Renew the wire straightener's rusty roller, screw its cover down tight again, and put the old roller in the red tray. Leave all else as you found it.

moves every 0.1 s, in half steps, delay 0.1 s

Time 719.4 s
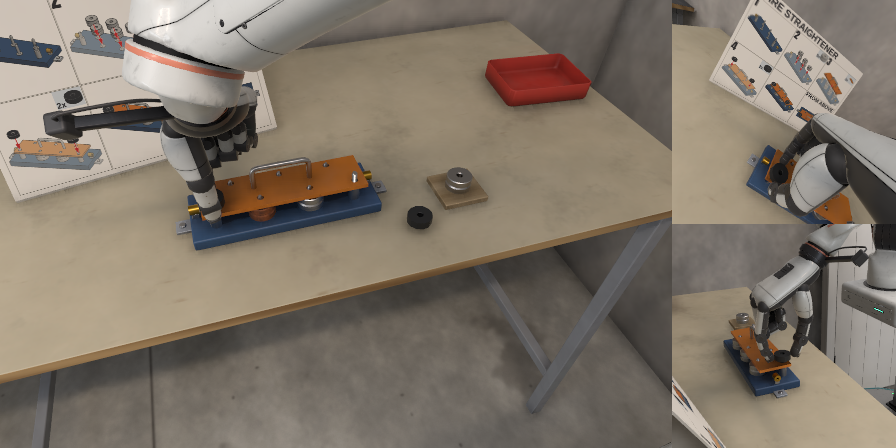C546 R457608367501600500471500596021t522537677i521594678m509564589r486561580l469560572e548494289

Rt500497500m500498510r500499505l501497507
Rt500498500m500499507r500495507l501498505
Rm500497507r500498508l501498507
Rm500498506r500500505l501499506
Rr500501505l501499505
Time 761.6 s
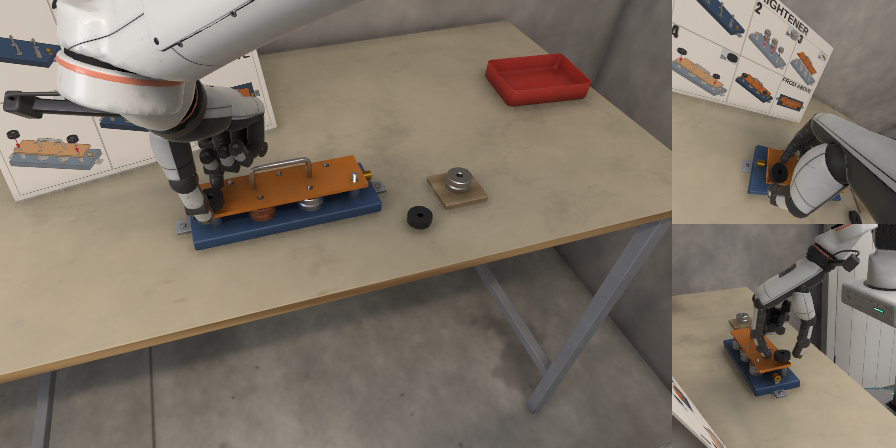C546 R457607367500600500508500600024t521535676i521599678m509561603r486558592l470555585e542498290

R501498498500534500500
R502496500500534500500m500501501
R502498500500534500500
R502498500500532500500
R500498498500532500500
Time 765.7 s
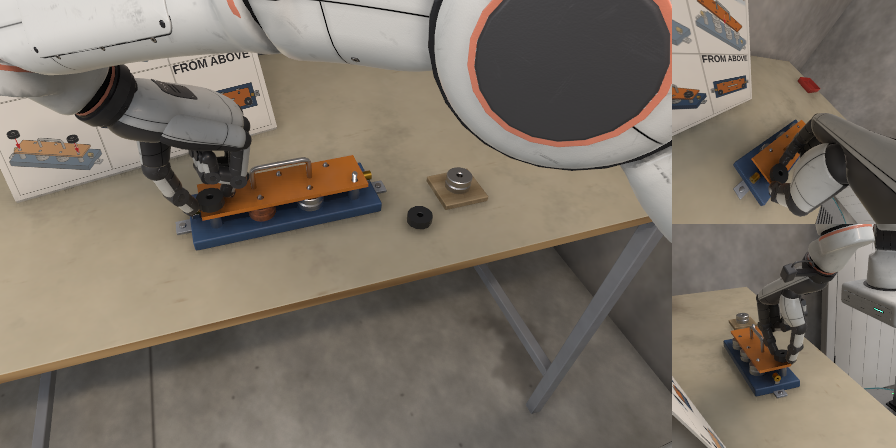C546 R456607367500600500577500563017t522539676i522592678m509563592r486560582l469559575e524519297

R502498500500470500500t500507499i501492498m500501498r500501498l501500498
R502496500500468502500t500508499i501491498
R502494500500468502500t499509498l500500499
R502496500500468500500t499510498i501490498m500500499
R502496500500468500500i501489498r500500499
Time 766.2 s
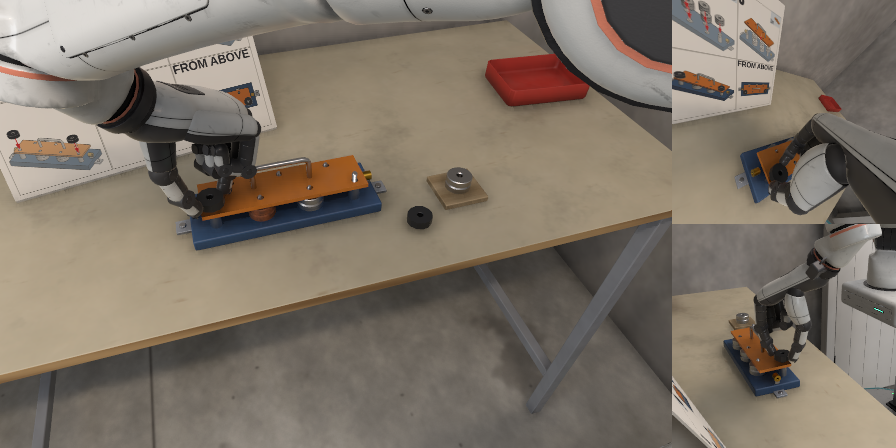C546 R456607367500600500556500583017t522540676i521592678m509564590r486561580l469559573e530510294

R504496499500468502500i502489497
R504496499500468502500
R504496499500468502500
R503496497500466502500
R501496498500466502500
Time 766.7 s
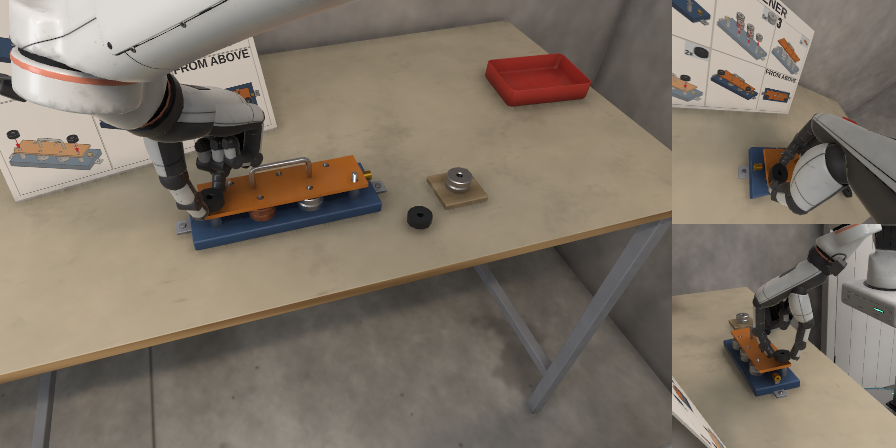C546 R456607367500600500528500596017t522540677i522591678m509564589r486561580l469559573e536503291

R502496500500466500500
R504496499500466502500
R504496499500466502500
R504496499500466502500
R504496499500466502500
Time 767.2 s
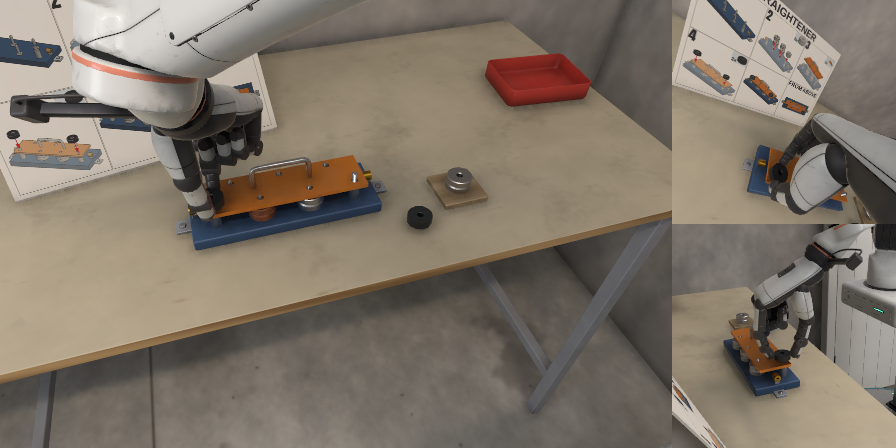C546 R457607367501600500495500600017t522540677i522591678m509564589r486561580l469559573e543497289

R502496500500468502500
R502496500500472502500
R504496499500484502500
hold
hold
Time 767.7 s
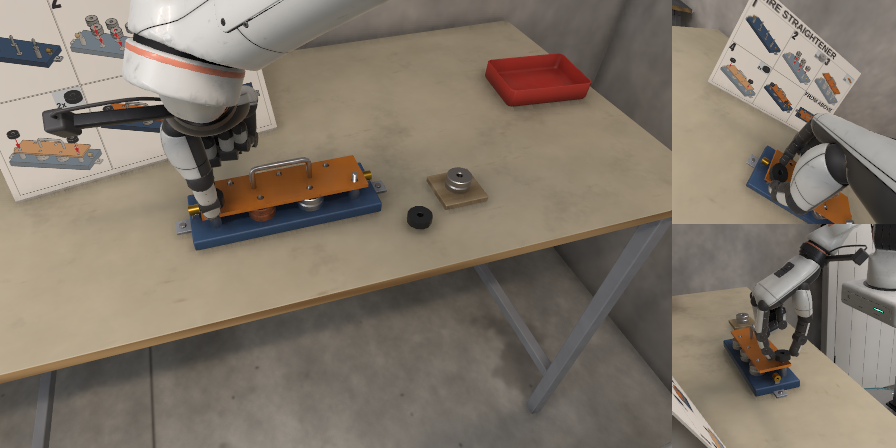C546 R457607367500600500472500596017t522540677i522591678m509564589r486561580l469559573e548494289

R502498500500500500500
hold
R503496497
hold
R502498500
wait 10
Rt500507498i501492498
Rt499504499i500495499m500500502r500500501l501500501
Rm500499503r500499502l501499502
R503496497m500499504r500499503l501499503
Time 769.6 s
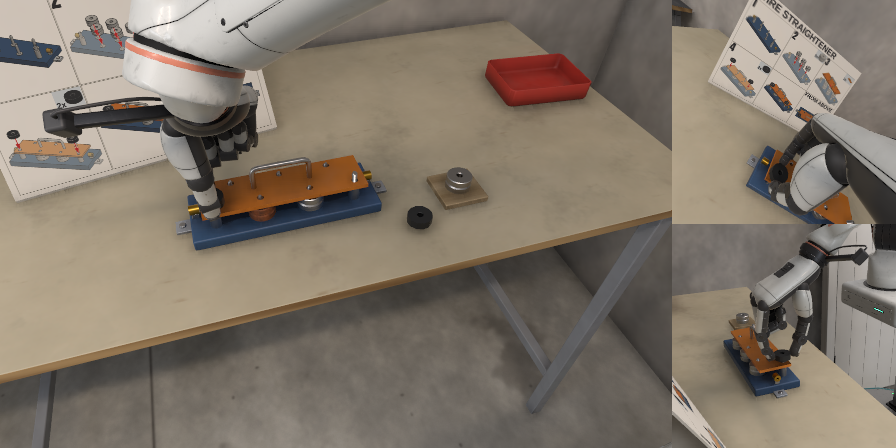C546 R457607367500600500472500596017t522539676i521592678m509564590r486561580l469559573e548494289

Rt500505499m500499503r500499503
hold
Rt500505499i501493498
Rt500506499r500500499
Rm500501499l501500499
Rt500506499i501492499r500501498l500501499
Rt500503499i501496499r500500499
Rt500499500i500500499m500499501r500500501l500500501
R502498500i500501500
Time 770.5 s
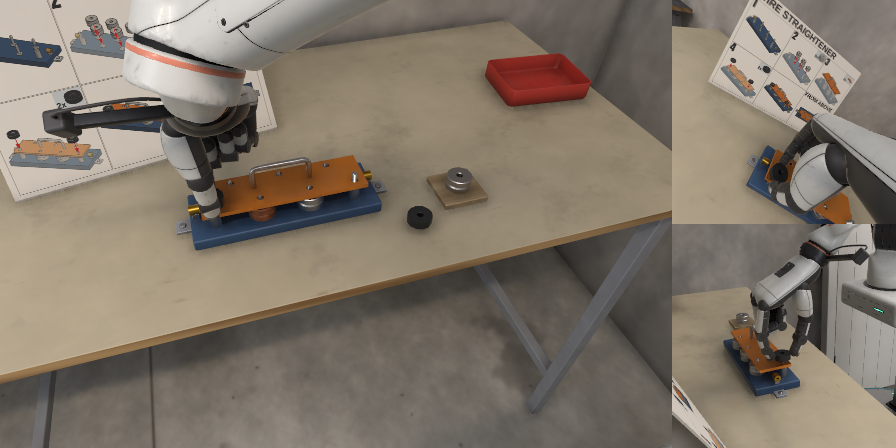C546 R457607367500600500472500596017t522540677i521593678m510563592r486560582l469559575e549494289

Rt500498500i500502500
Rt500498500i500502500
Rt500496500i500503500
Rt500497500i500503500m500500503r500499503l500499502
Rr500500504l500500504
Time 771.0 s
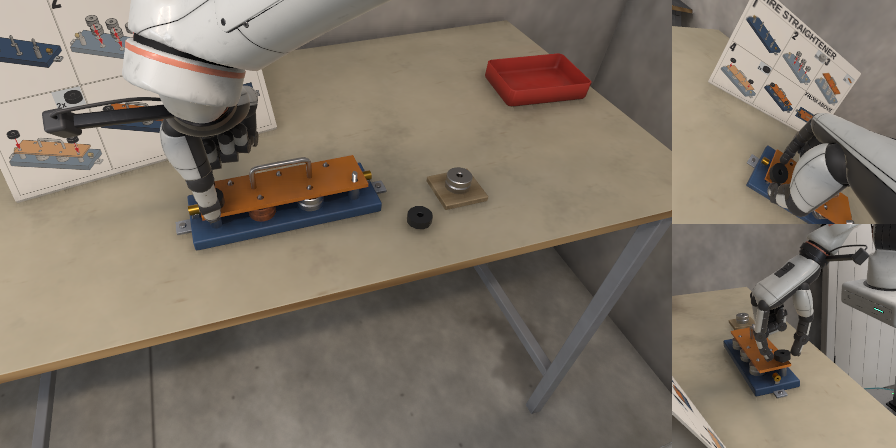C546 R457607367500600500472500596021t522537677i521596678m510562593r486560584l469558576e549494289

Rm499500503r499501505
Rm499500503r499500504l501500502
Rm500500503l500500502
Rt499500500m500500503r500499502l500500502
Rm500500503r500499502l500500502
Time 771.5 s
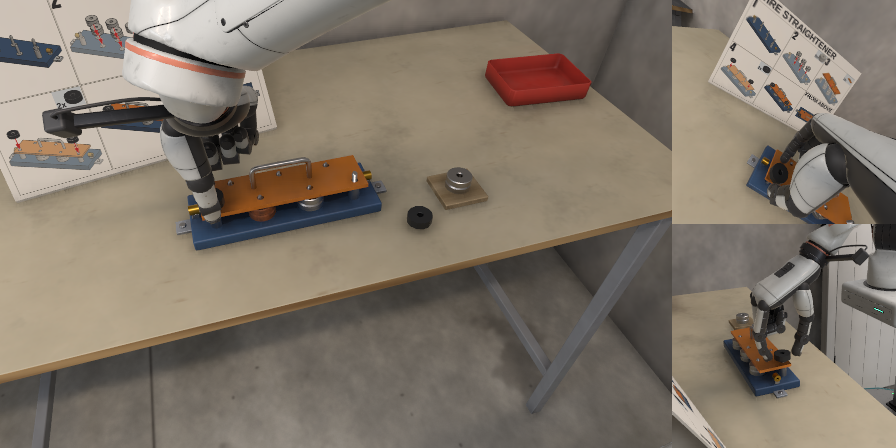C546 R457607367500600500472500596024t522535677i522598678m509562598r485559590l469557580e549494289

Rm500500503r500499502
R504498499500510500500m500500503r500499502l501499501
R504498499500524500500m500500503l501499501
R501498498500532500500m500500503r500499502l501499501
R500496498500534500500m500501503l501499501
R502498500500534500500l501499501
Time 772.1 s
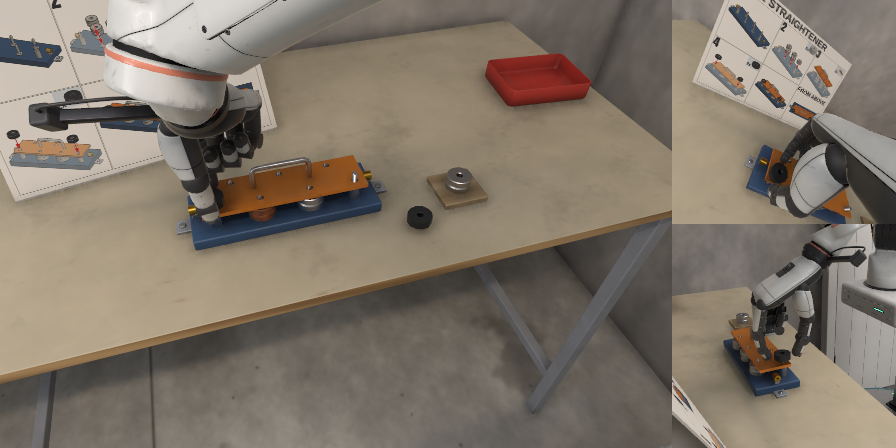C546 R457607367500600500487500599024t521535677i522598678m509561603r485557593l469556583e546495289

R502498500502534500500l501499501
R501498498501534498500
R502498500500532498500
R502498500500532500500
R502498500500534500500
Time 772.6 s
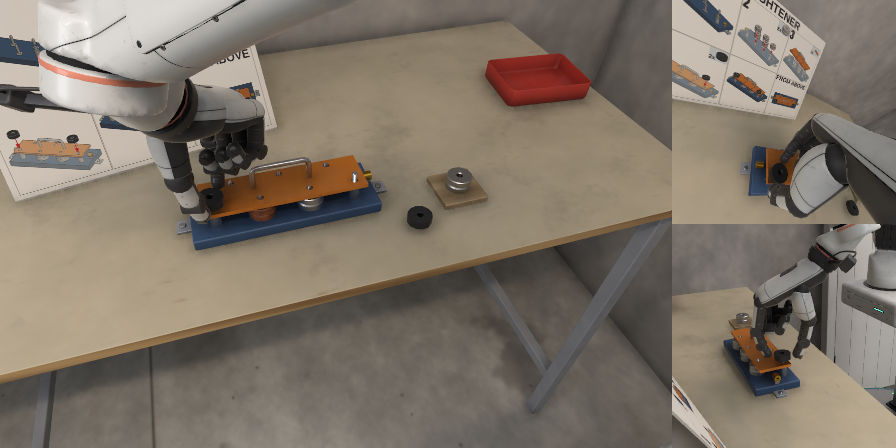C546 R457607367500600500519500598024t521535677i522598678m509562605r486557594l470555584e539500290

R501498498500534498500
R502500500500532498500
R502498500500532500500
R502498500500532500500
R502498500500530498500
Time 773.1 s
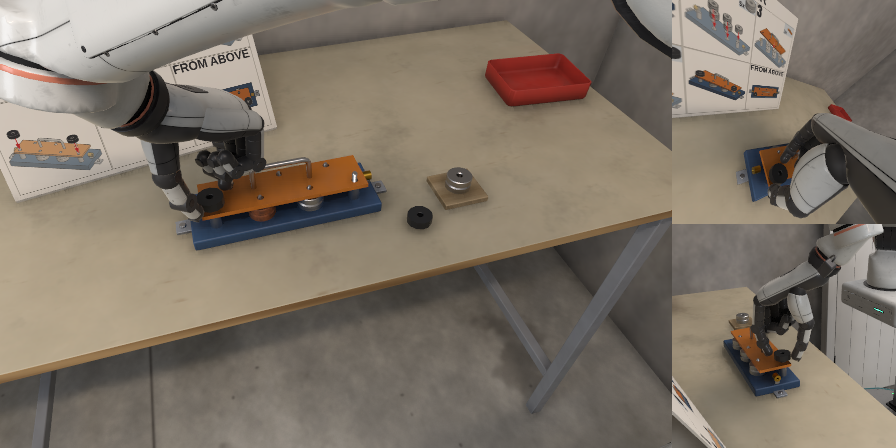C546 R456607367500600500549500587024t521535677i522598678m509562605r486557594l470555584e532507292

R502500500500530498500
R502500500500530500500
R502498500500530500500
R502498501500530500500
R502500500498528500500
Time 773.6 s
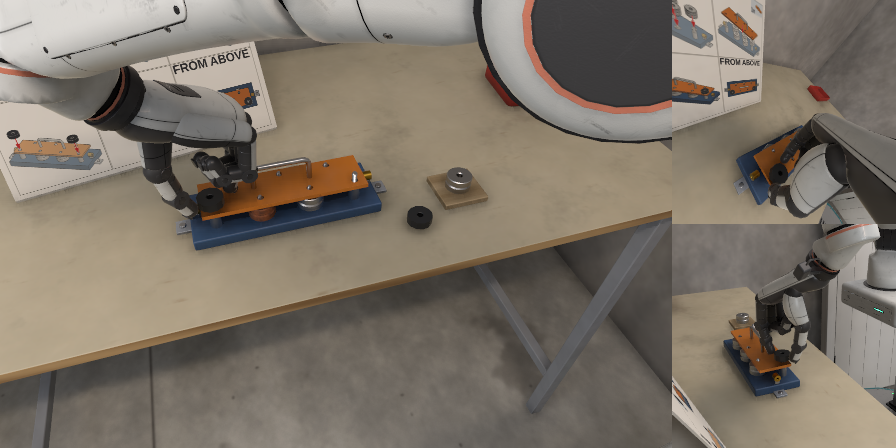C546 R456607367500600501572500569024t521535677i522598678m509562605r486557594l470555584e526515296

R502500500498516500500
hold
hold
R504498499500500500500
hold
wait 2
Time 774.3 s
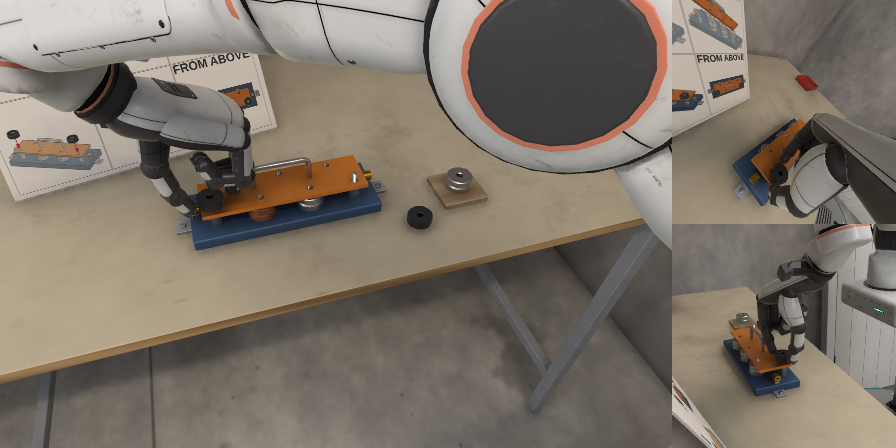C546 R456607368500600500581500559024t521535677i522598678m509562605r486557594l470555584e523520298

Rt500505500i499495500
hold
Ri500495500
Rt500499500i500494500
Ri501494500
Rt500502499i500498499
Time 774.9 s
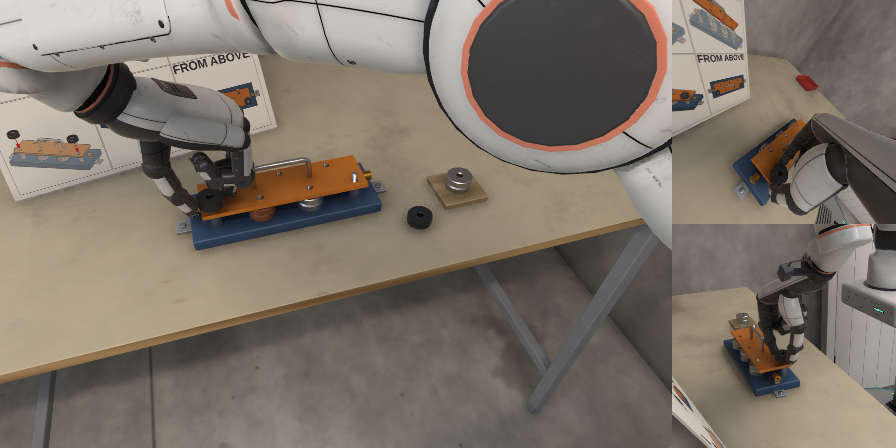C546 R456607368500600500581500559019t521537677i521592679m509562605r486557594l470555584e523520298

Rt501507499i501495498m499500499r500500498l500500499
Rt501511498i501492497m500499495r500500496l501500496
R501496498t501511498i501490498r500500496
Rm500500495r500500496l501501496
Rm500500495r500500496l501501496
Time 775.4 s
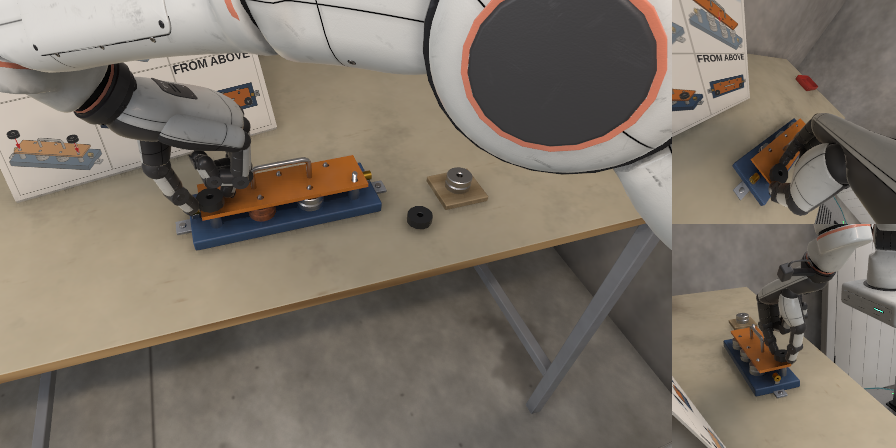C546 R456607368500600500581500559016t521539676i521592678m509561601r486557590l470555581e523520298

Rr500501496
Rm500500496r500501496l500501497
Rm500500496r500501496l500501497
hold
Rm500500496r500501496l500501497
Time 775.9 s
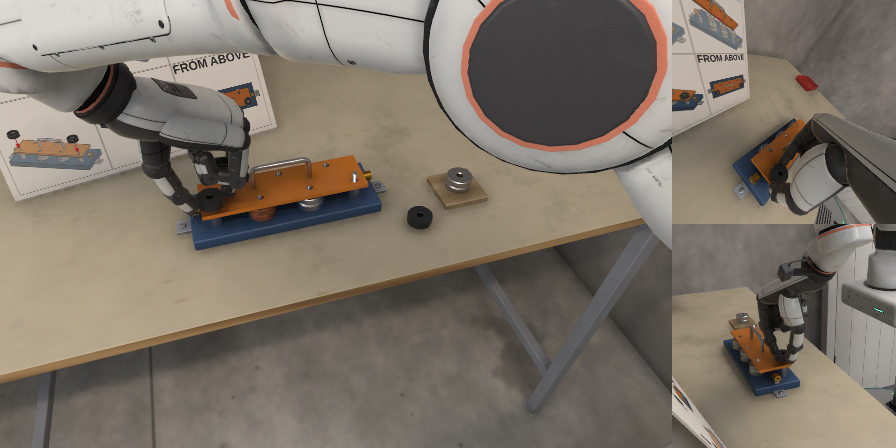C546 R456607368500600500581500559016t521539676i521591678m509562594r486557584l470557575e523520298

hold
Rm500501497r500501497l500501498
Rm500502498r499502498l500501499
hold
hold
R502498500500492500500r500502499
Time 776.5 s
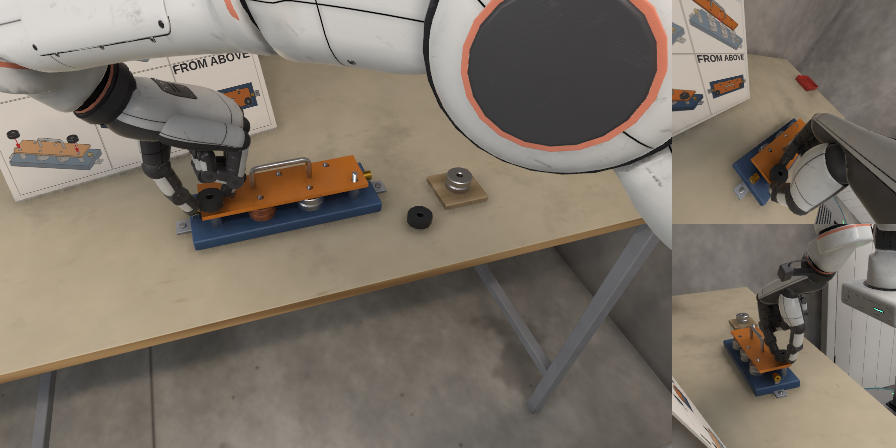C546 R456607368500600500581500559017t521539676i521591678m510564589r485559580l469559572e523520298

R502498500500480500500
R504496499500472500500
R504496499500470500500
R504496499500470500500
R504496499500468502500
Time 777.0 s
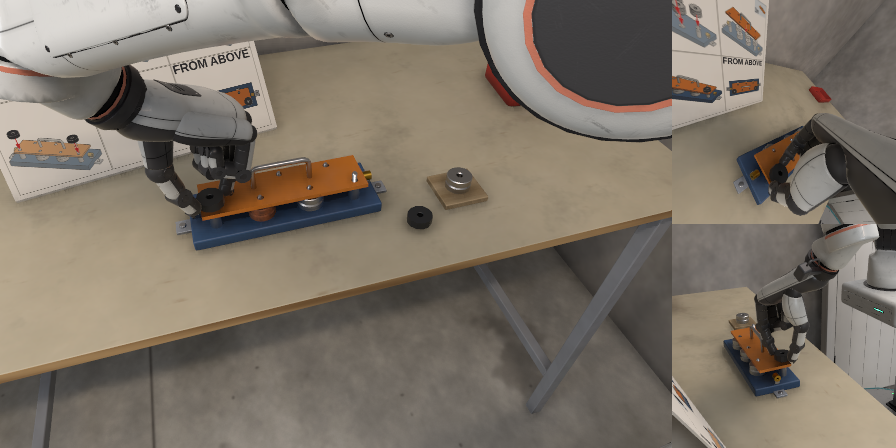C546 R456607367501600500566500575017t522539677i521591678m510564589r486561579l469559572e527514295

R504496499500470502500
R502496500500470502500
R502494500502468500500
R504494499502466500500
R504494499500466502500
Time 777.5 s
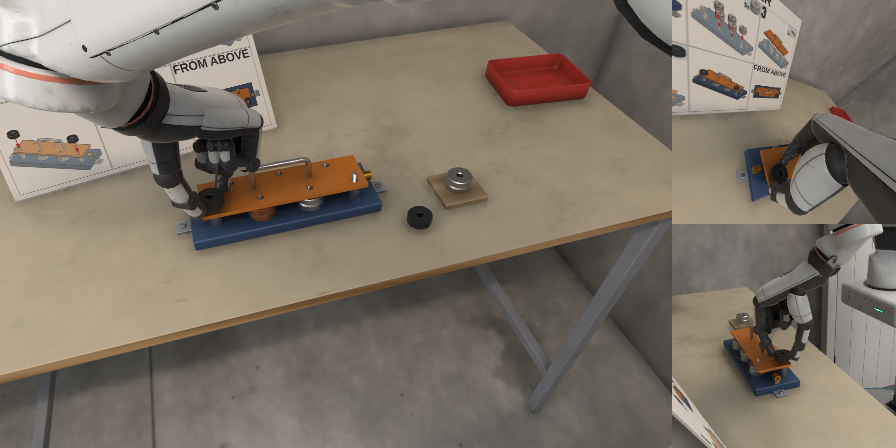C546 R456607367501600500544500590018t522539677i521591678m510564589r486561579l469559572e533506292

R504494499500468502500
R502496500500468502500
R502496500500466502500
R504494499500466502500
R504494499500466502500
